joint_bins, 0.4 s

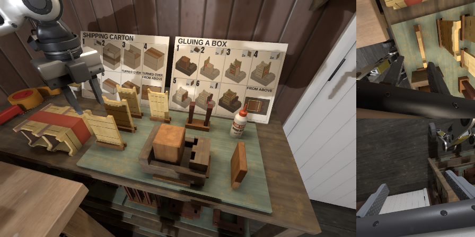R joints 123 1 60 142 47 80 32, 59 -409 232, 0 0 -100, 0 100 0, 110. L joints 113 71 -95 116 104 -102 109, 367 311 204, 0 0 -100, 90 -45 0, 44. Torso joints 432. Base. Head 14 42. Camera 121 20 432, 72 18 -67, 24 -97 0

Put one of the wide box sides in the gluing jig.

128 128 128 128 128 128 128 255 123 126 127 123 124 132 174 103 128 128 128 128 128 128
